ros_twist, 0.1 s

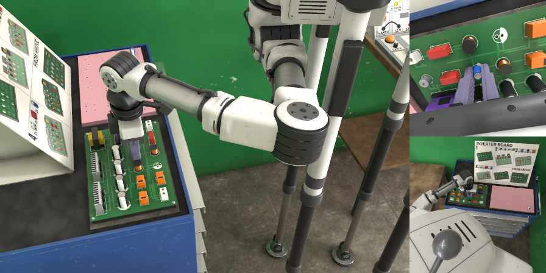R 549 221 995, 0 0 -100, -32 95 0, 13. Base. Camera 308 914 1732, 8 -71 -70, -100 -10 -2

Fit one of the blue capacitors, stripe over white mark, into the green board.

twist: {linear: {x: 0.000, y: 0.000, z: 0.000}, angular: {x: 0.00, y: 0.00, z: 0.00}}
gripper: {position: 0.028}
cmd_vel: {linear: {x: 0.000, y: 0.000}, angular: {z: 0.00}}
